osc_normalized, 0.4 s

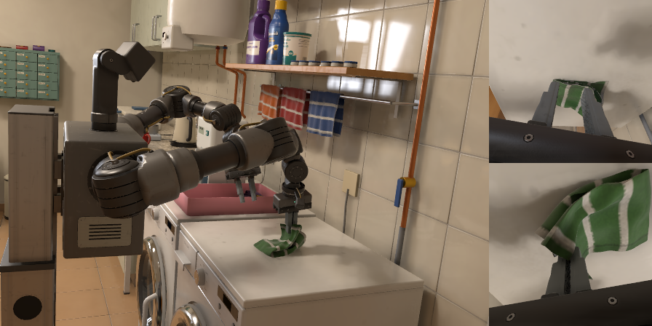R 627 43 913, 13 17 -98, -99 -2 -14, 3. L 529 180 975, 14 -40 -90, 99 2 14, 30. Base. Camera -50 -1242 1375, 36 92 -18, 93 -35 8

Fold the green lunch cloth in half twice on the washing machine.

[-0.010, 0.001, 0.048, -0.005, -0.012, -0.001, 1.00, 0.000, 0.000, 0.000, 0.000, 0.000, 0.000, 0.45, 0.000, 0.000, 0.000]
